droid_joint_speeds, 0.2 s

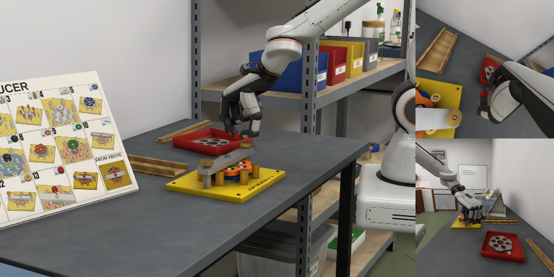R joints -2 -11 138 -56 37 67, 499 -52 67, 0 0 -100, 79 -62 0, 6, tips 25 47 154, 25 85 157, 9 64 90, -14 60 80, -31 60 72. Torso joints 450. Base. Camera 159 1693 501, 23 -94 -24, -97 -24 0

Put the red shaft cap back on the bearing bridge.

[-0.35, -0.15, -0.13, 0.06, 0.47, -0.11, 1.00, 0.000, 0.000, 0.000, 0.000, 0.000, 0.000, 0.000, 0.000, 0.000, 0.000, 0.000, 0.000, 0.000, 0.000, 0.000, 0.000, 0.000, 0.000, 0.00]
